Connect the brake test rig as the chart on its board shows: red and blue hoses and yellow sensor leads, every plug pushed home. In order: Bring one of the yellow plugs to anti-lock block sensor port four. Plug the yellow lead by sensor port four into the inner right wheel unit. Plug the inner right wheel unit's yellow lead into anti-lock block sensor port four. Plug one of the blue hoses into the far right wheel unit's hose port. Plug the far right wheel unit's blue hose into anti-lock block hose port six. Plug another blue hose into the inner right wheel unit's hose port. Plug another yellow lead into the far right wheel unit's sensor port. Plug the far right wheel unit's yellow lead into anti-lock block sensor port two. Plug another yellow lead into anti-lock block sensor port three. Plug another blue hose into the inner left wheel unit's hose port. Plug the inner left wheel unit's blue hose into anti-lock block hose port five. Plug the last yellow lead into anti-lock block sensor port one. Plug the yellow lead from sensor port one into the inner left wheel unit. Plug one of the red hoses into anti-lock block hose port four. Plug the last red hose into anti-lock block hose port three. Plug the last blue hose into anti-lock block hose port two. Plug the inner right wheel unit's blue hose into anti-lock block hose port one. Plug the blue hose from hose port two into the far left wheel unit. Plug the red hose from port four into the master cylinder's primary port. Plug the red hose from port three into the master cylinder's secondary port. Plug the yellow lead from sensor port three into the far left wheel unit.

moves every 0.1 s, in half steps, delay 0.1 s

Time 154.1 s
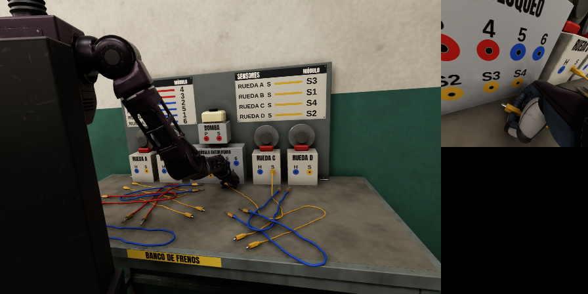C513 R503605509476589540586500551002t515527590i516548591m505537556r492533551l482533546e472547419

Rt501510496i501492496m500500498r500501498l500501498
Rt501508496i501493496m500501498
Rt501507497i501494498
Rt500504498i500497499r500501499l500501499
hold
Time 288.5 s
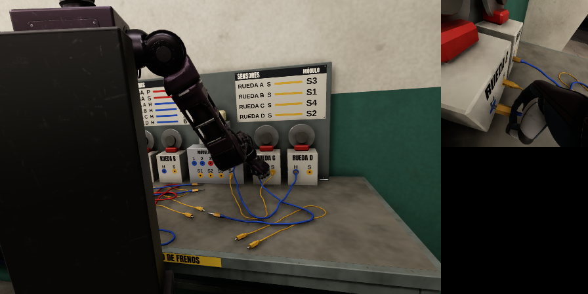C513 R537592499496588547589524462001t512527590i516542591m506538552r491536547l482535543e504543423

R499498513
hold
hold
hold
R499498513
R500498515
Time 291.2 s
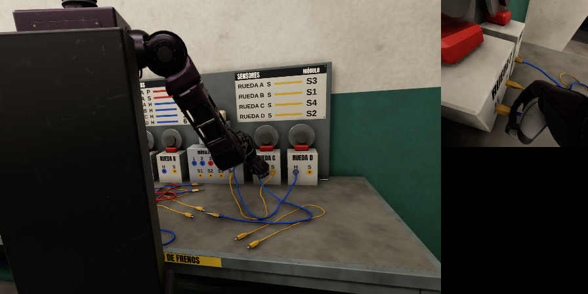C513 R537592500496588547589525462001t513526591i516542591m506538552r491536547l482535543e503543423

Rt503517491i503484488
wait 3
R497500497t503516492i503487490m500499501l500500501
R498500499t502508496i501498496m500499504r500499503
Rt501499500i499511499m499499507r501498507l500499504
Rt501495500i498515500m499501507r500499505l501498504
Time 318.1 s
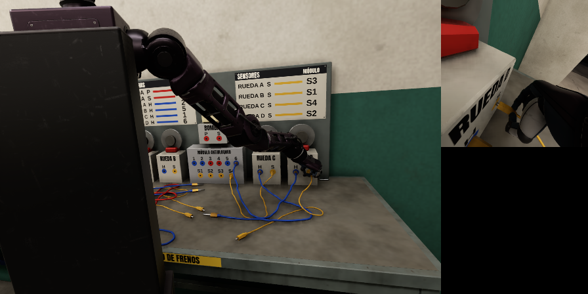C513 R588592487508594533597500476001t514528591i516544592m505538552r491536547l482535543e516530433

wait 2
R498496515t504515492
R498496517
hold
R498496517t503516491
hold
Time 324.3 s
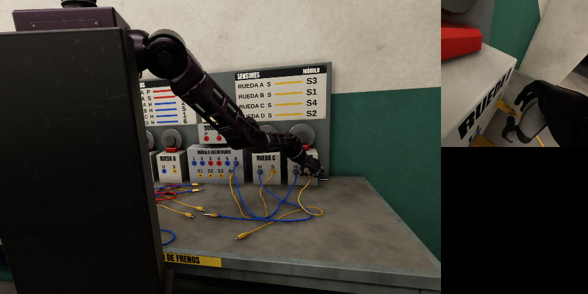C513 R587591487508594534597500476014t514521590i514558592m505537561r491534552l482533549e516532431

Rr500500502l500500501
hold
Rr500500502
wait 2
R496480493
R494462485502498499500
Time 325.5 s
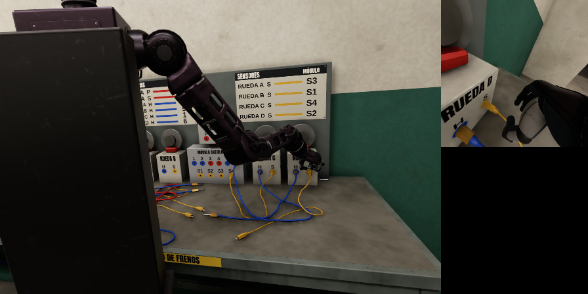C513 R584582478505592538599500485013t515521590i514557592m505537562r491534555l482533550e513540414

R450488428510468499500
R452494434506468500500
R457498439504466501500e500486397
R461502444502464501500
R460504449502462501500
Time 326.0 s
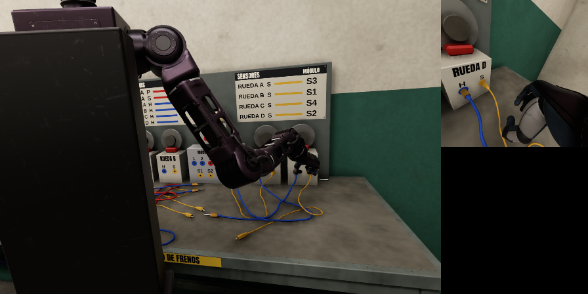C513 R573579461495590544599500512013t515521590i514557592m505537562r491534555l482533550e509543386

R459504453502462501500
R459502455502464501500
R458500457501464502500
R458502459501464502500
R459502463501464502500
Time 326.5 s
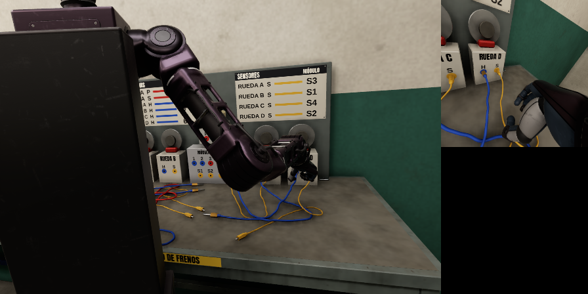C513 R562579449480589541590500543013t515521590i514557592m505537562r491534555l482533550e511534366

R460502465502464501500
R460500465502462501500
R462496465501464502500e524446465
R460496467500464500500e507466473
R459496469500464500500e492486479
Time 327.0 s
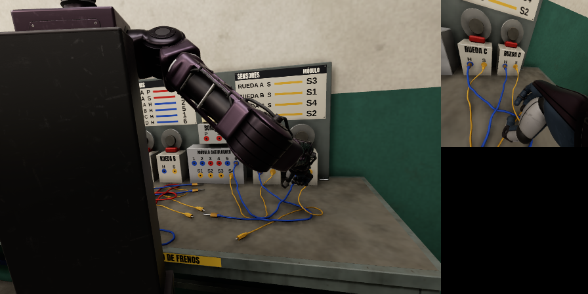C513 R553580439467588534573501569013t515521590i514557592m505537562r491534555l482533550e517521354

R457498470501464502500e481500484
R457500470501464504500e477510490
R456504472503464503500e474516494
R456504474501464502500e481514497
R455504477501462502500e483514498
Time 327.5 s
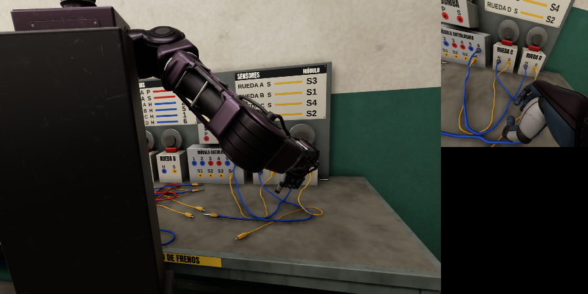C513 R542579431458588523548500588013t515521590i514557592m505537562r491534555l482533550e512520350

R454504475501462502500e485516500
R456508474501464502500e490510501
R459510476499464502500
R459512478499464502500
R460514480499464502500
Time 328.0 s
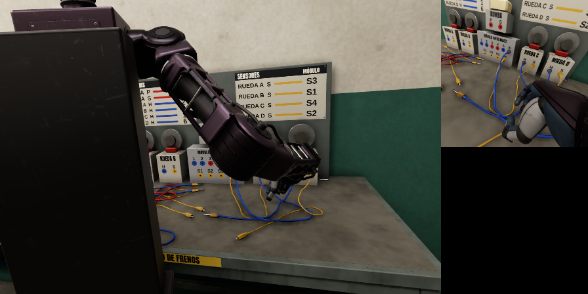C513 R531581424451587509518500598013t515521590i514557592m505537562r491534555l482533550e509523349

R461516479501464502500
R464516481501464502500
R466518480499464504500
R470518479499464502500e522494513
R472520480501464502500e524494514
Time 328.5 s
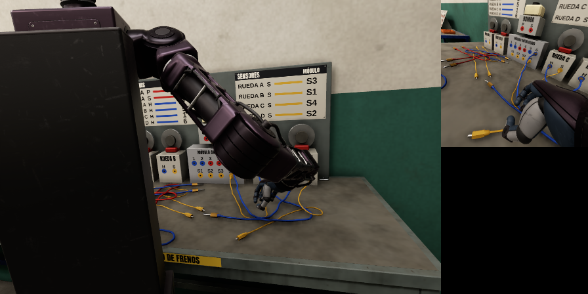C513 R522585418449586493487500599013t515521590i514557592m505537562r491534555l482533550e511523350

R475524482500464500500
R477528483498464501500
R479528485498464501500e526500526
R484524488500470500500e527494524
R489518490499478498500e523492519
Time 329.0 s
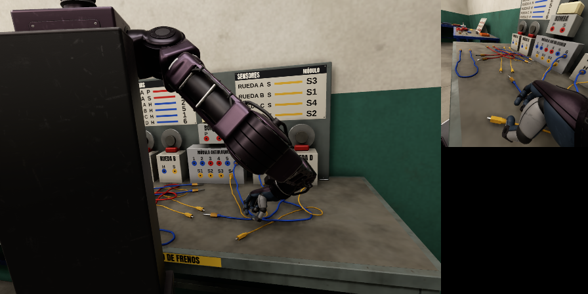C513 R517592413453585477457500590013t515521590i514557592m505537562r491534555l482533550e516522355

R495510495e513496511
R496504499500496500500
hold
hold
R499498502
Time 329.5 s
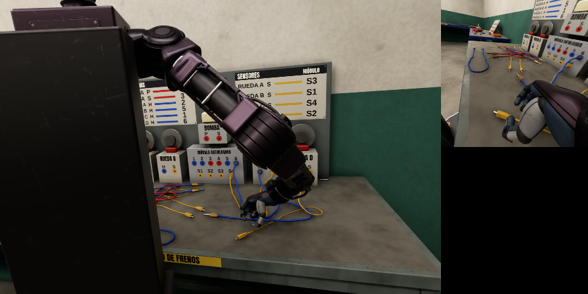C513 R515594411456585473448500585013t515521590i514557592m505537562r491534555l482533550e519521357

hold
hold
R497500505
hold
hold
R499500502
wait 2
R496502501
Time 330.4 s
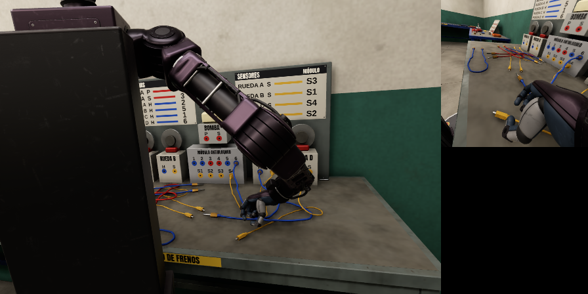C513 R516594412456585473448500585013t515521590i514557592m505537562r491534555l482533550e519522358

R494508502
R494512502500498500500
R494512502500496500500e508502508
R492510502e513498509
R492510502498496499500e513496509
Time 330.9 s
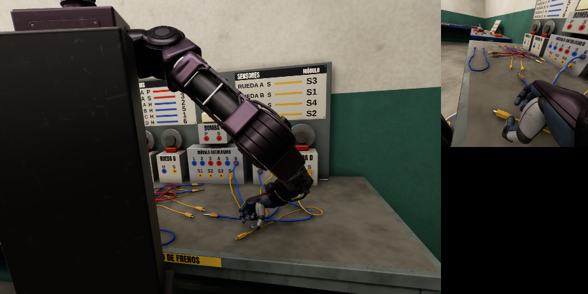C513 R515597412456585472446500584013t515521590i514557592m505537562r491534555l482533550e519523359

R492512500e509498510
R494512502500496500500
R494512502
R494512502500496500500
R492512502
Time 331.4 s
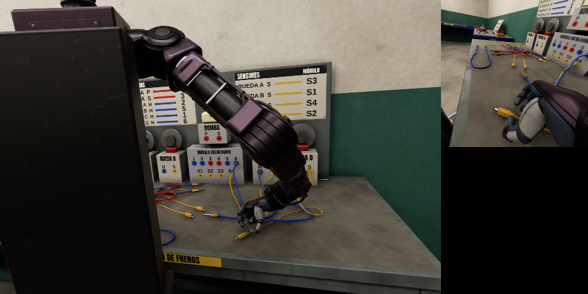C513 R514600412457585470444500583013t515521590i514557592m505537562r491534555l482533550e521523361

R492510502
R492510502499498498500
R494510502
R496510501500498500500
R498512501
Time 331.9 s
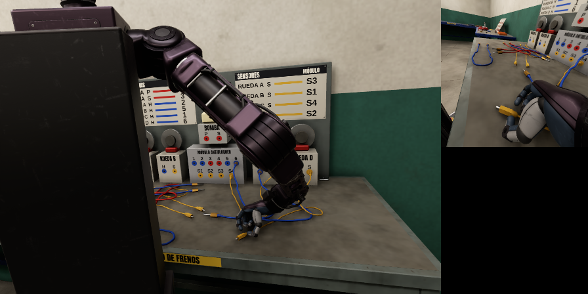C513 R512603412458585469442501582013t515521590i514557592m505537562r491534555l482533550e520524362

R499510502
R499508502
R498508501
R498508501
hold
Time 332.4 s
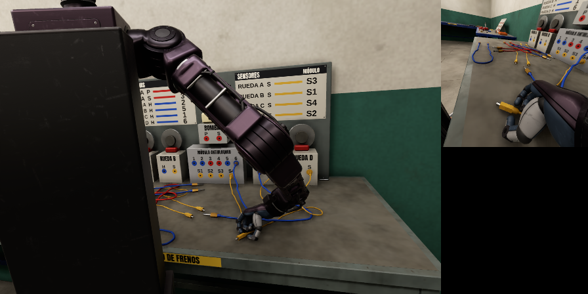C513 R512605412458585469442500581013t515521590i514557592m505537562r491534555l482533550e520526364

R498500501
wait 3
Ri499501500
R499500502
Rt500503500i500497500
Rt500505500i501496500
Ri501495500
Ri501495500
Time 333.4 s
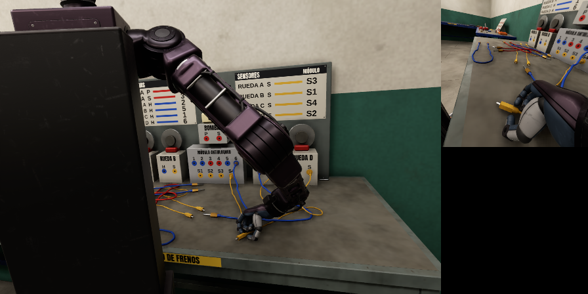C513 R513605412458585469442500581011t515523590i515555591m505537562r491534555l482533550e520526364

Ri500495500
Rt499502500i500496500
Rt499497500i500495500
Ri500495500
Rt500500499i500499499
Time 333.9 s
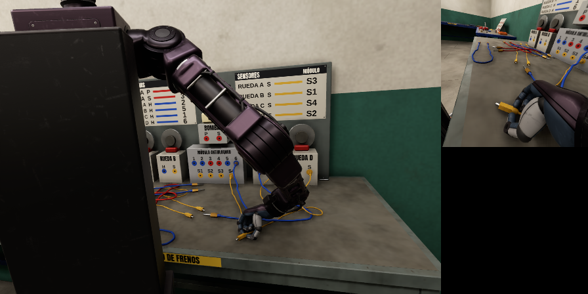C513 R513605412458585469442500581004t515526590i515549592m505537562r491534555l482533550e520526364

R498502501t501505499i501498498m500500499r500500499l500500499
Rm500500498r500500498l500500498
Ri500497499
Rt500503499i500497499m500500498r500500498
Rt499504499m500500498l500501499
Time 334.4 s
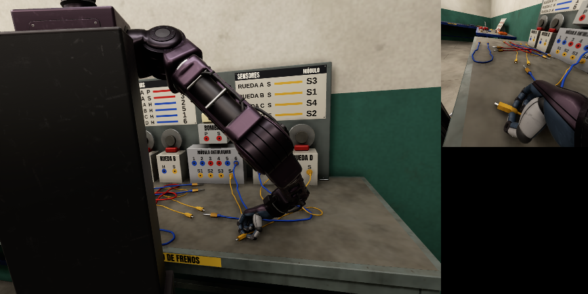C513 R513605412458585469442500581003t515527590i516547591m505537560r491534554l482533548e520526364

R496502501t500505499i501496499r500500498l500501499
Rt500505498i501495498m500500498l500501498
Rt500506498i501494498r500501498
Rt500507498i501493497m500500498
Rt500508497
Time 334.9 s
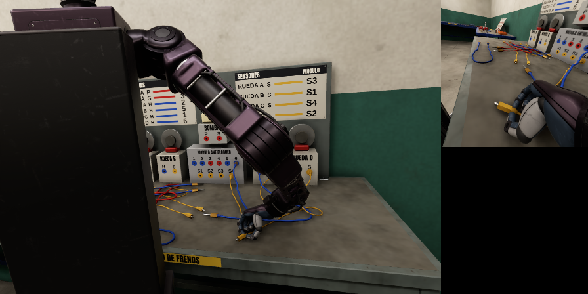C513 R513605412458585469442500581002t515527590i516546591m505537558r492534551l482534546e520526364

R498500501t500509497i501492496r500500499l500500499
Rt500510496m500500499
Rt501511496i502491495m500500499r500500498
R497502503t501511495i502490494m500500498r500501498l500500499
hold
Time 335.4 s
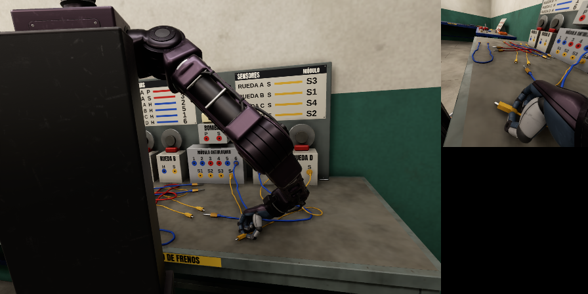C513 R513605412458585469442500581001t515528590i516546592m506537556r492535550l482534545e520526364

Rt501513494i503488493l500501499
hold
Rt501514493i502487492m500501499r500501499l501501499
hold
R499500502
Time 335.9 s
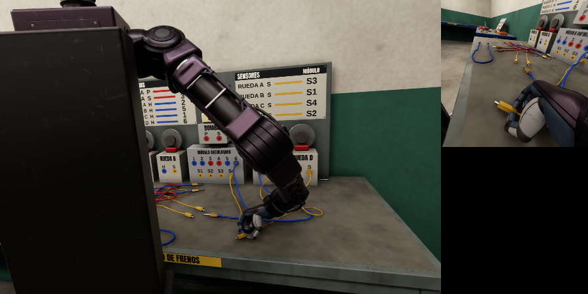C513 R512605412458585469442500581001t515528590i516546592m506538554r492536548l482535544e520526364

hold
R498500501
R498498501t500512494i502489493m500500499r500500499l500500499
hold
R498496501t500508496i501492495
R496496501t501506497i500494496
R497494503i501494497
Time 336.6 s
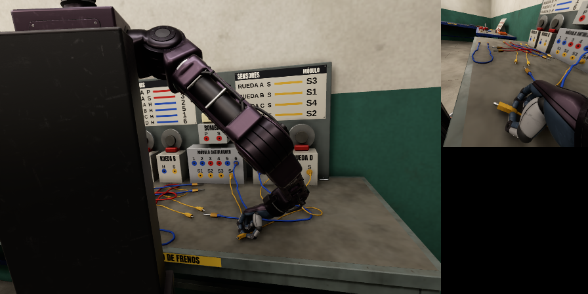C513 R513605412458585469442500581001t514528590i516546592m506538553r492536547l482535543e520526364

R499494502
R498492501
R497490503500502500500
R497490511499510498500
R497488519498518499500
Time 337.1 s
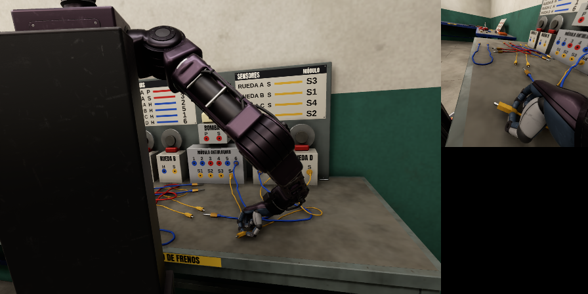C513 R512603412458585470442500582001t514528591i516546592m506538553r492536547l482535543e520525363

R493484529498526499500
R493482537497532497500
R492480539497536497500
R491480537495536497500
R491480537498536499500
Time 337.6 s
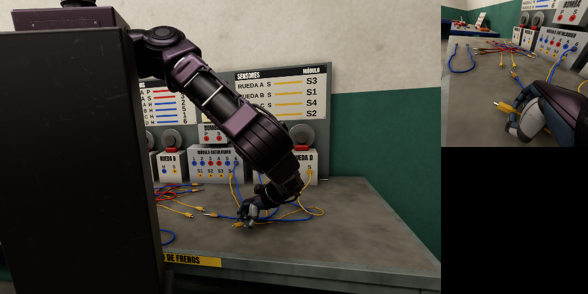C513 R512599419454586478462504593001t514528591i516546592m506538553r492536547l482535543e518524359

R493482537497536497500
R492484539497536497500
R490484542495536497500
R488486540495536497500
R487486538495534497500
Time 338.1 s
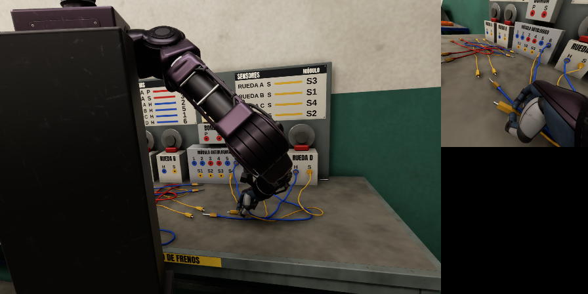C513 R510595428450586490493508599001t514528590i516545592m506538553r492536547l482535543e515523355

R487488538494534500500
R485488539492534502500t502507497
R486488541490534503500t502508497i501494496
R486488543489534505500
R487490545489534505500t502509496i501492495
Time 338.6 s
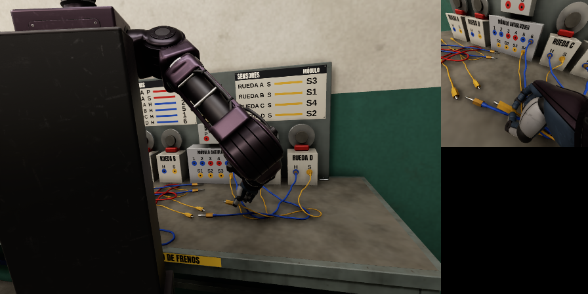C513 R507592438449586499522514596001t515528590i516545592m506538553r492536547l482535543e512526355

R485490545488534503500
R484490543488534503500t501506497i501495497
R484490543488534503500
R482492542488534503500
R481494544488534503500
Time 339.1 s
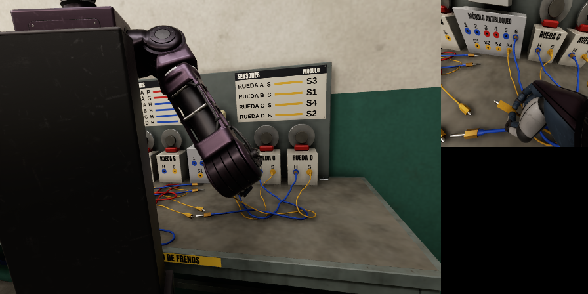C513 R504589449446584507549524584001t515529590i516546592m506538553r492536547l482535543e503536361

R480494542489534505500
R480496542489534505500e474530544
R478500543489534507500e488522542
R476502543491532506500e495520543
R477502545492532510500e493518545
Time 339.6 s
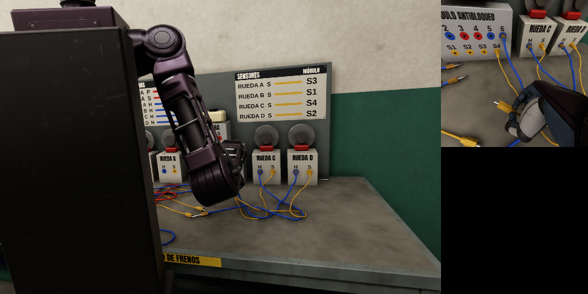C513 R499588459446583515570534563001t515529590i516546592m506538553r492536547l482535543e495545371

R474502544494532510500e493516543
R472502544495534512500e491516544
R472502543495534512500e489516544
R472500543495534512500e489514546
R470502543495532512500e488512549
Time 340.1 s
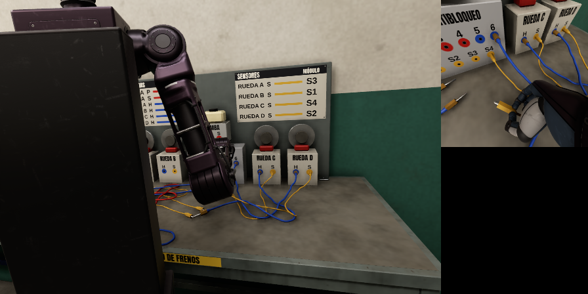C513 R493589470444579526581544539001t514529590i516546592m506538553r492536547l482535543e492549382

R468502544495532512500e486510549
R467502542494530510500e487508547
R473502532496524507500e491506537
R481502522497518505500e494504524
R490500511
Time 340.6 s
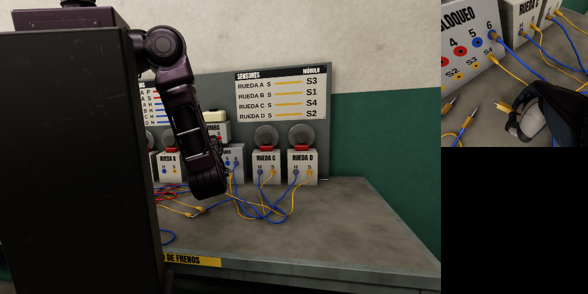C513 R486590481446575538583553514001t514529590i516546592m506538553r492536547l482535543e489552394

hold
hold
hold
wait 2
R499500498
hold
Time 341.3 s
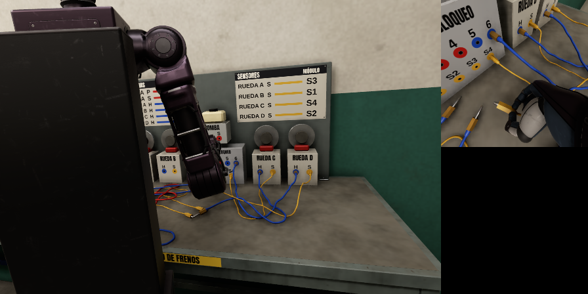C513 R485590482446575539583554511001t514529590i516546592m506538553r492536547l482535543e489552395

R498500499
hold
hold
R496502507501504502500e504500507
R494502516501506502500e504500515
R490504525499510502500e499500527
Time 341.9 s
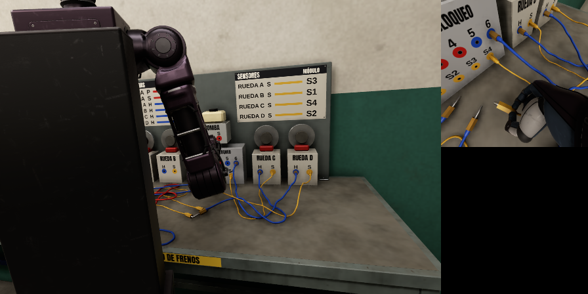C513 R485590482446574540583555510001t514529590i516546592m506538553r492536547l482535543e489552395

R486506535499514502500e499500535
R485510537499516504500e502500539
R487510538499516504500e498500540
R489508536499516504500e498498538
R491508536499516502500e501496537
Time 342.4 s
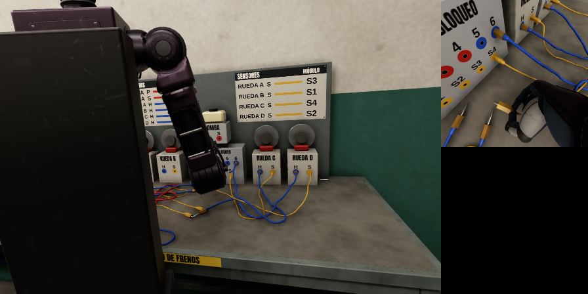C513 R482592491449573545582557500001t514529590i516546592m506538553r492536547l482535543e489552404

R490508534499514502500e497496536
R493508535499514502500
R493510535499514502500
R495512536499516502500e492494541
R495514536497516503500e501490543
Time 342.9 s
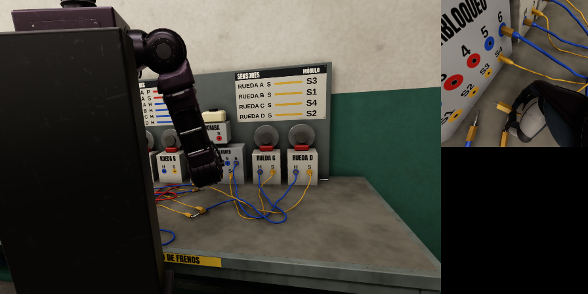C513 R480594500453572551580559489001t514529590i516546592m506538553r492536547l482535543e487551413

R497512536497514503500e499488542
R497510528498512501500t502506497i501494496e492492533
R499506519498508501500t501507497
R498504509
R499500502500502500500i501494497
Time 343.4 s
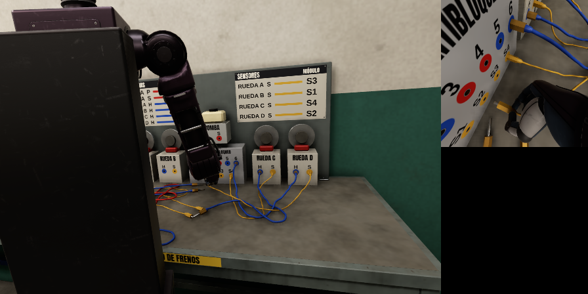C513 R480597508458573554577561479001t515529590i516546591m506538553r492536547l482535543e486549422

hold
hold
hold
R498500501
R499502504
R500502506
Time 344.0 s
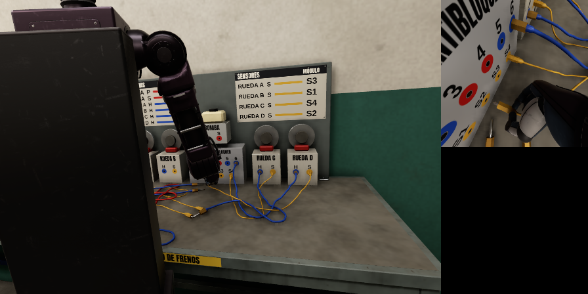C513 R480597508458573554577561478000t514529590i516546592m506538553r492536547l482535543e485549423

R498500507
R497500505
R499500504
R499498504
R499498504
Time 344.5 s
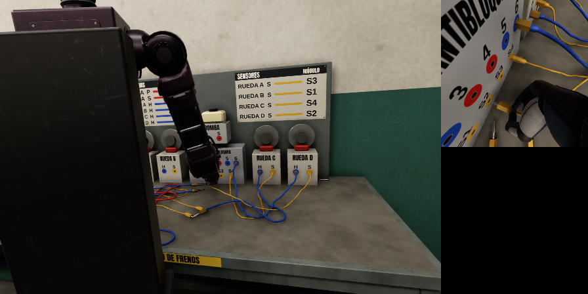C513 R480598510458573554577561478000t514529590i516546592m506538553r492536547l482535543e485549425

R499500504
R499500504
R497500505
R499500504
R499500504
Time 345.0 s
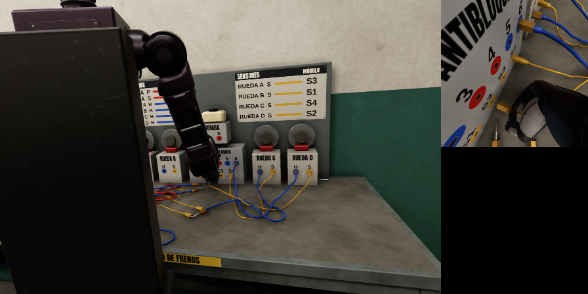C513 R480598511458573554577561478000t514529590i516546592m506538553r492536547l482535543e485548426

hold
R499498502
R499498502
R499498504
R499500504
R498500501t502509496i502492495
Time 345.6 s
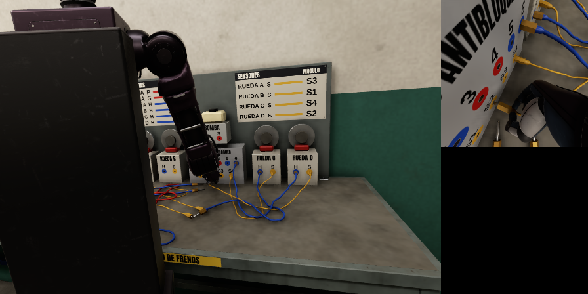C513 R481598512458573554577561478000t514529590i516546592m506538553r492536547l482535543e485548427

Ri502491495
hold
hold
hold
hold
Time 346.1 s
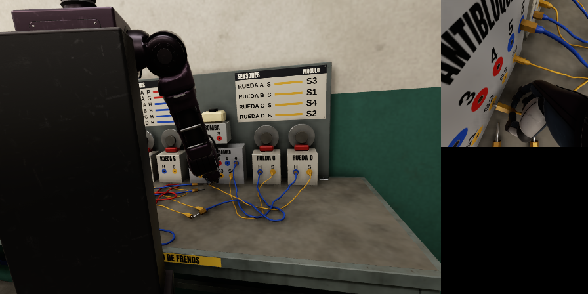C513 R481598512458573554576561478001t514529591i519546592m506538553r492536547l482535543e485548427

Rt502511495i499490494
R498498501t502512494i499488493
R499498498t502512494
Rt502510495i502490494
R501500498t501507497i501493496
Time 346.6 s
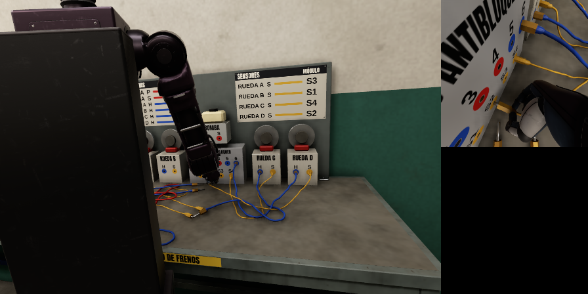C513 R481598512458573554577561478000t514529591i516546592m506538553r492536547l482535543e485548427

hold
R502500499t502507497
R500500500
hold
R499500502
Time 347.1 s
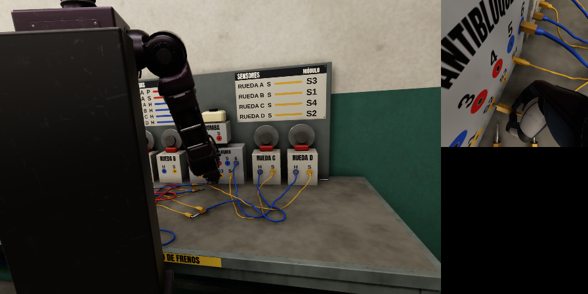C513 R481598512458573554577561478001t513529591i516545592m506538553r492536547l482535543e485548427

hold
R499500502
R499498502
R499498504t502508496i501492496
Rt503510495i502491495
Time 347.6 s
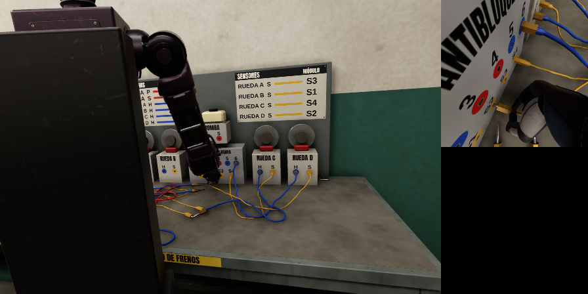C513 R482598512458573554577561478000t513529591i516546592m506538553r492536547l482535543e485548427

R499500504t503511495i502490494
R499500504t503512494i502489493
R499498504t504513493i503487492
R498500501t503514492i502487491
R498498501
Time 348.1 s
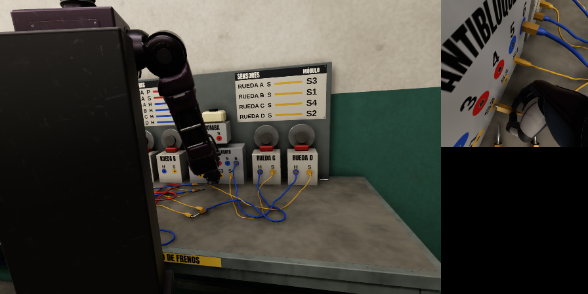C513 R482598512458573554577561478000t513529591i516546592m506538553r492536547l482535543e485548427

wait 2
R498500501
hold
Rt503512494i502489493
R496498501t503509496i502491495
R497496503t503510495i502490494
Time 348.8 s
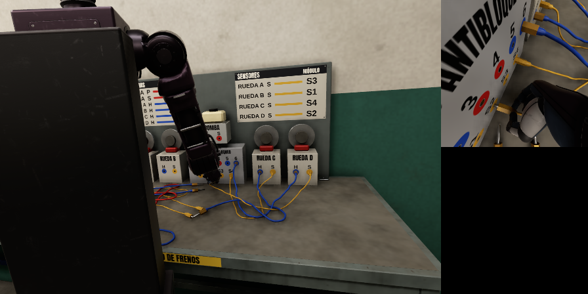C513 R482598512458573554577561478000t513529591i516546592m506538553r492536547l482535543e485548427

R495494503t503509496i502491495
R495494505t503510495i502490494
Rt503511494i502489493
Rt503513493i503488492
Rt503514492i503487491
